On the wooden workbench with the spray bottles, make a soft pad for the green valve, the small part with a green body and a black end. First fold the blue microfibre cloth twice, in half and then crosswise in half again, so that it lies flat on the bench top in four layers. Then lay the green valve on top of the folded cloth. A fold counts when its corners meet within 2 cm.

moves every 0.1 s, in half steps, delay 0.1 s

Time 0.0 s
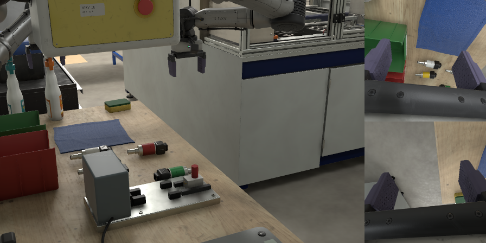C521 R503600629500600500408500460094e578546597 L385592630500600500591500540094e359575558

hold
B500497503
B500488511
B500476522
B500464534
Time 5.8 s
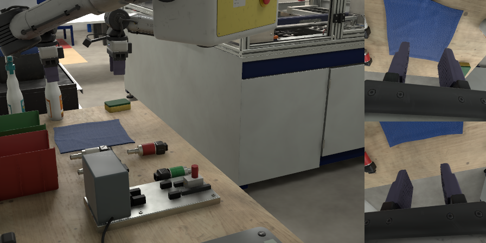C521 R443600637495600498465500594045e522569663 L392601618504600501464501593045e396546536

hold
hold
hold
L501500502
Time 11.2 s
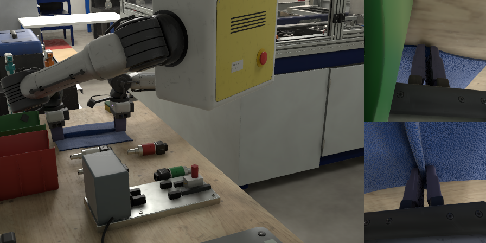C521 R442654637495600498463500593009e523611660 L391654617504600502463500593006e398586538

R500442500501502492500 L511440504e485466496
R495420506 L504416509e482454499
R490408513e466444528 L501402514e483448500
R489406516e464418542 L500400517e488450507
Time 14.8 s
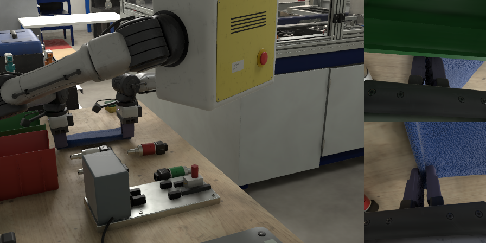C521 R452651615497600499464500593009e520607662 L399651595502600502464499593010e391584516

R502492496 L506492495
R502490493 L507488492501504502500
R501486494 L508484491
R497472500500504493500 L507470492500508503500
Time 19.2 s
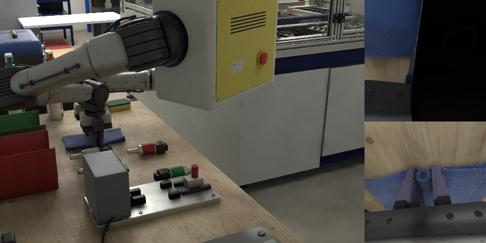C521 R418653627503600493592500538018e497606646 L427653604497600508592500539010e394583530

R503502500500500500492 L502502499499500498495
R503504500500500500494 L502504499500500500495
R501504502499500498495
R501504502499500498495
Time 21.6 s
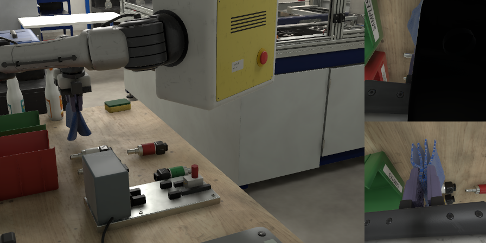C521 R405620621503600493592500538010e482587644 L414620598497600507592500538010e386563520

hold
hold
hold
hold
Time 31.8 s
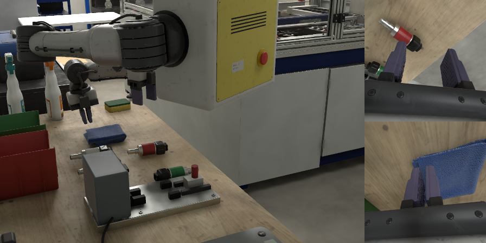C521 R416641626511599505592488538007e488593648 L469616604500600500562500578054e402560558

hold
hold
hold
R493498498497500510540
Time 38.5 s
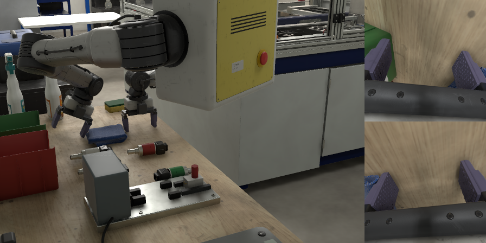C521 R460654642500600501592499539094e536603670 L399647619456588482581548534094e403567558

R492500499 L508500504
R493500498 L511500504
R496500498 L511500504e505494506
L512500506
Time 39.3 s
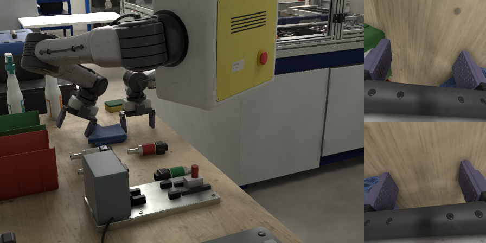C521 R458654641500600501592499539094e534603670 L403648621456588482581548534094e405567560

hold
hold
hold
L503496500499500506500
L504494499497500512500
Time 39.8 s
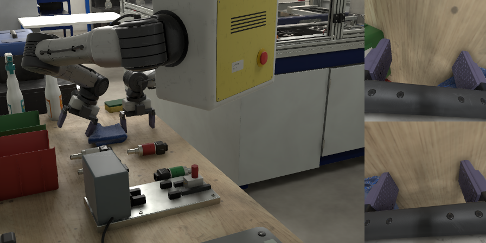C521 R458654641500600501592499539094e534603670 L404648621456588482581548534094e405567560

L506492501493500518500
L507490502492500519500
L505490504492500519500
L505492504493500518500
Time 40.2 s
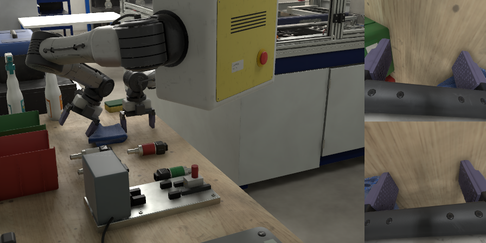C521 R458654641500600501592499539094e534603670 L405646621447582478575558532094e407567564

L507494502493500518500
L510494503492500519500
L508494504492500516500
L508494504494500512500
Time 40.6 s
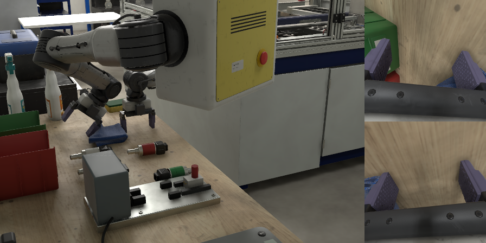C521 R458654641500600501592499539094e534603670 L406644621437573474567568528094e412567569

L503496500496500508500
hold
hold
hold
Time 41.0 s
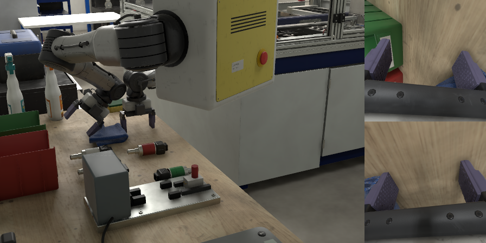C521 R458654641500600501592499539094e534603670 L407644622432568472563573526094e414567571

R511498504 L501502502
R524496509 L501502502500500503500
R543488518
R554478525 L504500502500500503500
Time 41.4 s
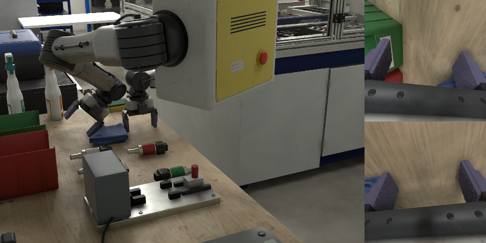C521 R461654642500600501592500539094e536603670 L407644622431567472562574526094e415568571

R555458534 L504496502496500511500
R555440544 L508492504491500522500e530502527
R567422562498502501500 L509488506489500528500e540504533
R584414579 L509486506487498530500e542510533
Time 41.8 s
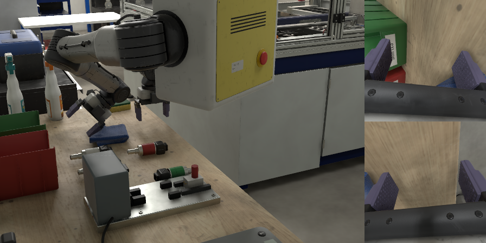C521 R472644650500600501592500539094e548597676 L408643623425559470554581523094e418568574

R597416590 L511486504489498528500e539514528
R597428590 L512488503489500528500e539514526
R582450576 L512486503489500528500
R563472558 L511488504486500528500
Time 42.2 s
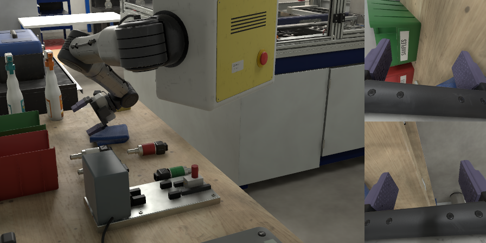C521 R492627668499600500593501538094e570581681 L410640623415539465536592516094e426570579

R536490531 L511490504488500527500e536528515
L510490503489500526500e529530508
L507494502e515524504
L503498500498500507500e506512501
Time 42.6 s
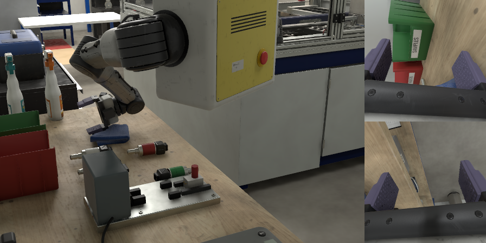C521 R498625673500600500593501538094e580575680 L412638624410521462519598508094e433575583

R500500500 Le502500499
hold
hold
hold
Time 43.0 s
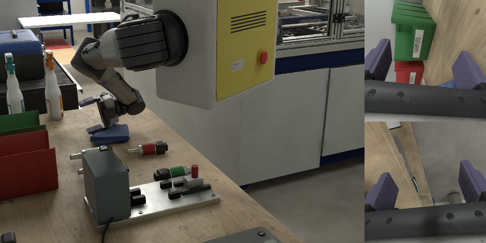C521 R498625673500600500593500538094e580575680 L412637624409519462518598508094e434576583

hold
L499502498
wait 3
L497492500
L499482498
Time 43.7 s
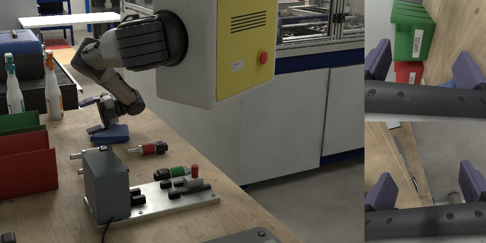C521 R498625673500600500593500538094e580575680 L412638624409520462518598508094e434576583

L499468498e493462508
L502456499500500497500e490448510
L509450498512498489500e474438499
L518454491526494478460e454438482
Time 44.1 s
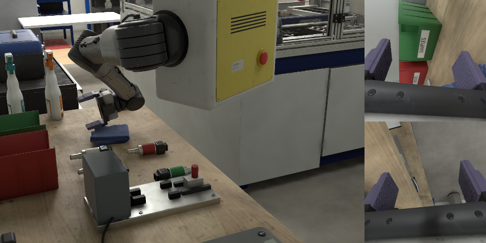C521 R498625673500600500593500538094e580575680 L412632624409520463518598508094e432569584

L536454481539490466500e438432467
L554454472546488458500e438416464
Re500500500 L569460466551484454500e450412463
L580470460548478451500e457418462
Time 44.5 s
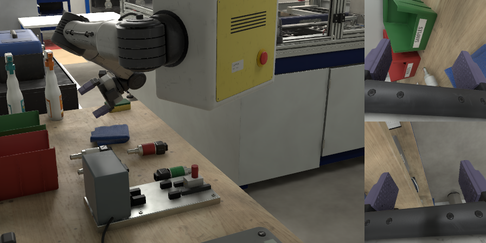C521 R498625673500600500593500538094e580575681 L419622621419548467538587533089e421554578

L586478458546474451500e454440455
L588488457544474449500e449476448
L589492456540472447500e444504442
L590496457538470447500e444526439
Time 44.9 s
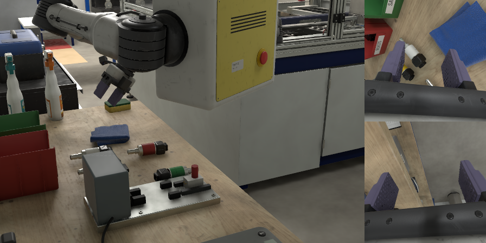C521 R498625673500600500593500538094e580575680 L436617612446581478554554564054e411542570

L592498459534468445500e444552435
L590500460531468444500
L575500466524472452500
L555502474516480465500
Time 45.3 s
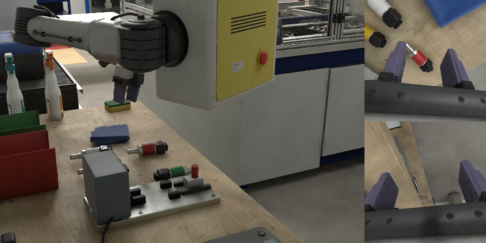C521 R498625673500600500593500538094e580575680 L454616604484598493551515585054e400550557

L530502487508488481500
L512502496
hold
L500500500
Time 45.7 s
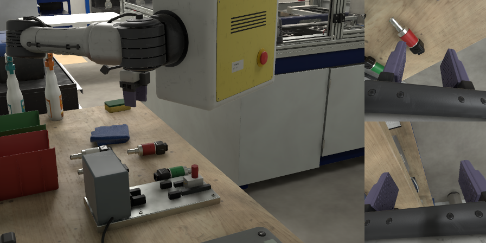C521 R498625673500600500593500538094e580575680 L462616600500600500544501590054e398556552

hold
B498496500
B494488500
B488478500
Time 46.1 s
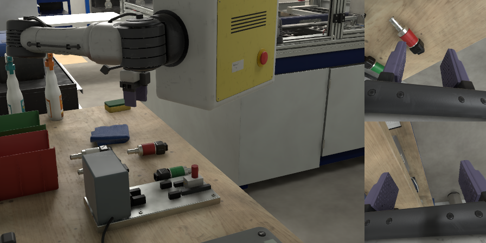C521 R499625673499600500593501538094e580575681 L462616600499600499544501590054e398556552

B484468499
B480459499
B476452499
B473447500
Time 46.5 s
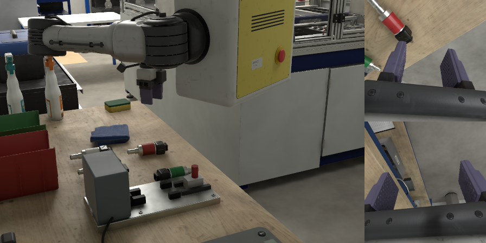C521 R513625680500600500593500538094e593575686 L477616607500600500544501590054e410556558

B471442500
B470438499
B468436499
B468436499
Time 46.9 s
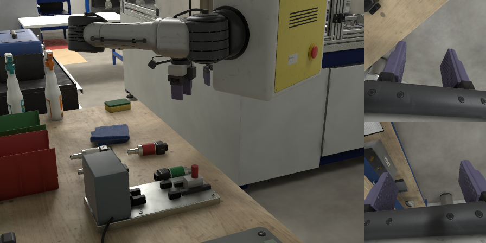C521 R539625691500600500593500537094e617575696 L502616618500600500544501590054e434556569

B469437500
B470439499
B472444499
B475449499
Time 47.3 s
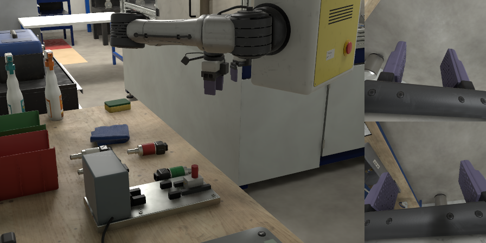C521 R566625703500600500593500537094e644575708 L529616630500600500545500590054e461556581

B478455500
B481462500
B485471500
B490480500
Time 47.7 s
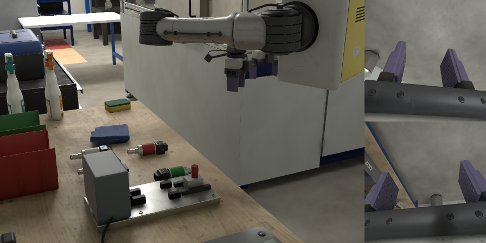C521 R584625711500600500593500537094e664575717 L547616638500600500545500590054e481556590

B495490500
hold
hold
hold
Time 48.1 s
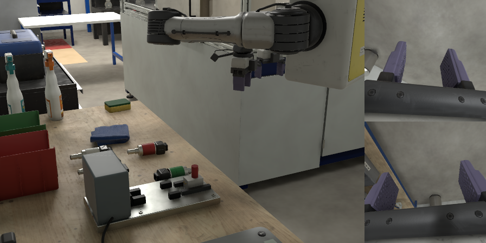C521 R588625712500600500593500537094e669575719 L551616639500600499545501590054e486556592

hold
hold
hold
L495500496
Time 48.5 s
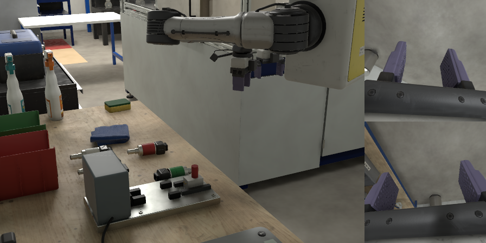C521 R588625712500600500593500537094e669575719 L551616639500600500545501590054e486556592

L477500480499494498500
L456502458497488500500
L434506432496482501500
L422508416494478499500
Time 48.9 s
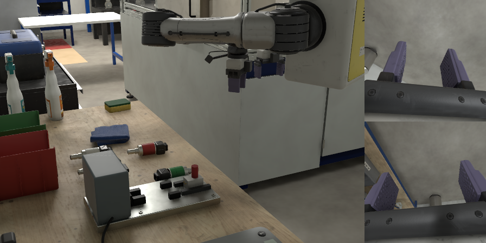C521 R588625712500600500593500537094e669575719 L545617634500600498540501592054e483556586

L418512404494476499500e457498372
L420514400494476499500e465496366
L424516402494476499500e474498362
L426518401494476499500e485500361
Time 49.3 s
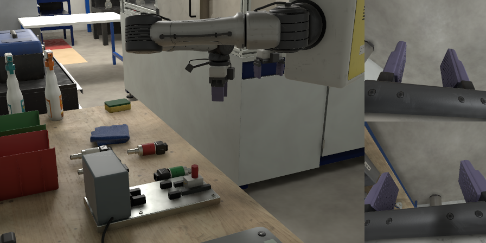C521 R588626712500600500593500537094e669574719 L528619614501600495524504597054e474555561

L426516398493476500500e496498358
L429518396493476500500e507500357
L434518395493476500500e519498363
L436522395494476502500e529498366
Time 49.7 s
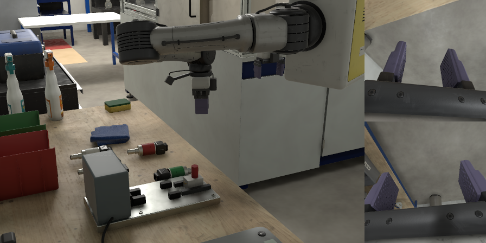C521 R588625712500600500593501537094e669575719 L513623593503600491506508599054e473555532

L440526393494476502500e540502370
L444526389494476502500e549500376
L450528387493476500500
L453532388493476500500
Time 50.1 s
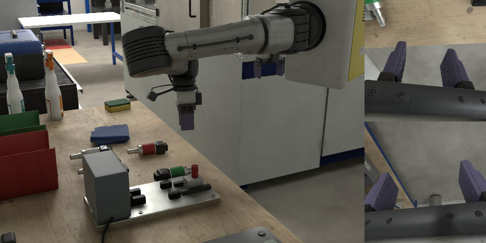C521 R588625712500600500593500537094e669575719 L501628571504599488489512599054e481555504

L463540388492476503500
L474544392492478503500
L491542414494482502500
R500500500 L502536439496486501500
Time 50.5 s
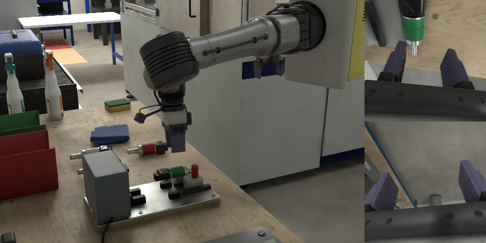C521 R588625712500600500593500537094e669575719 L494636548505599484473517595054e494556483

L506522471498492501500
hold
hold
hold
hold
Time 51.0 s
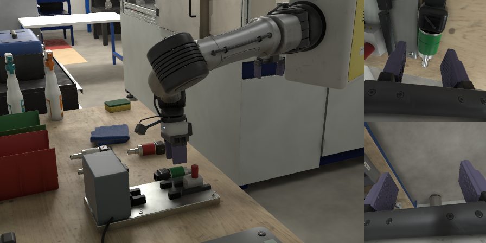C521 R588625712500600500593500537094e669575719 L495640542506598483468518593054e498556478

hold
L500498503
hold
hold
hold
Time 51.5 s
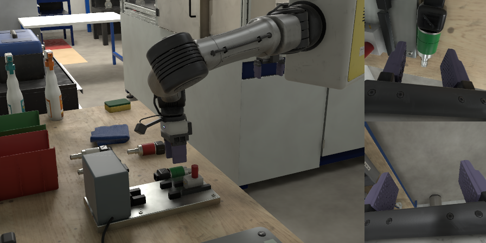C521 R588625712500600500593500537094e669575719 L495640543506598483468518593054e498556478

L500518500493498498500
L500536500488496497500
L500542500486496495500
L500538497486496495500
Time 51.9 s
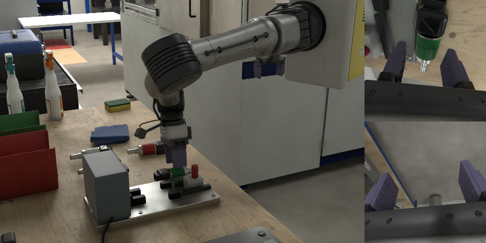C521 R588625712500600500593500537094e669575719 L495644543507597478467523592054e495557482

L502532493490496497500
L502524496494498499500
L503514498
L502508499
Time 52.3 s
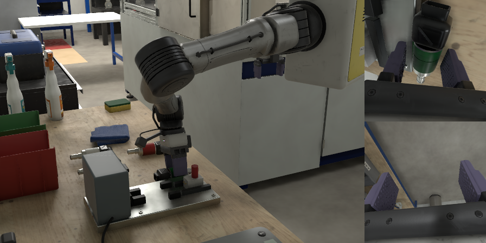C521 R588625712500600500593500537094e669575719 L495650542510596472466530589054e491560487

hold
hold
L498500501500500500466
hold
hold
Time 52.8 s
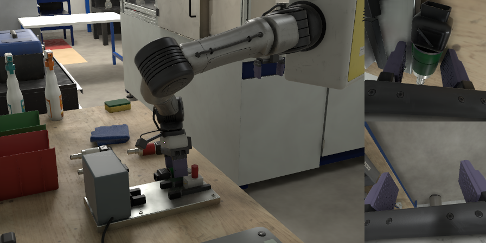C521 R588625712500600500593500537094e669575719 L495651542510596472466530589054e491560487

hold
hold
hold
hold
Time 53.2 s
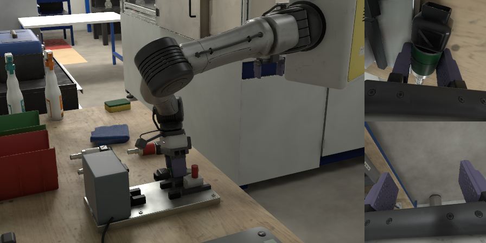C521 R588625712500600500593500537094e669575719 L495651542510596472466530589039e491560488

hold
L500490500
L500478500
L498460504
L495444506
L484440519502500499500
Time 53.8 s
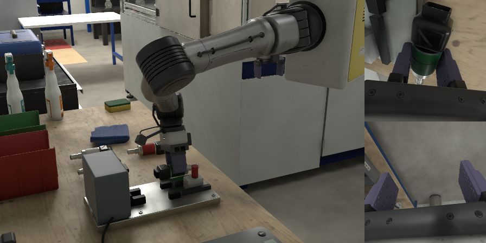C521 R588625712500600500593500537094e669575719 L495647542510596472466529589039e492559486

L474444535503502500500e490484510
L456450558503504500500e472486536
L442452579504504502500e459488558
L431462592506504501500e452490573
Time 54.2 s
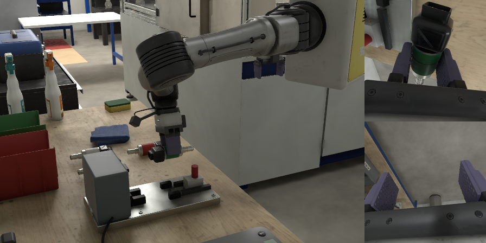C521 R588625712500600500593500537094e669575719 L490635549509596474467528590039e490556487

L429472596506504501500e453492580
L429482596506504501500e455492586
L429488596505504504500
L426494598505504504500
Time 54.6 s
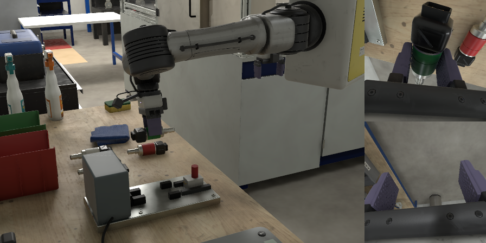C521 R588625712500600500593500537094e669575719 L476629568509597477469525592039e481554503

L428498597504504502500
R500500500 L428502597506504501500
L426506595507504502500
L426512595505504504500e486510601
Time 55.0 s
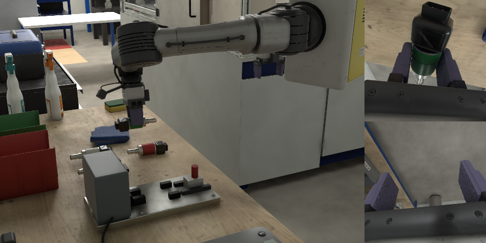C521 R588625712500600500593500537094e669575719 L461629588507598480472522593039e474555523

L428520594505504504500e492514603
L431528594505504504500e499524608
L434536589505504504500e506532611
L447538570505504504500
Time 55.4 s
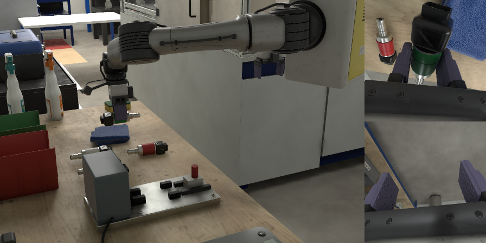C521 R588625712500600500593500537094e669575719 L446632608506598483474518595039e473558545

L463532548
L481522522501502502500
L492510506
hold
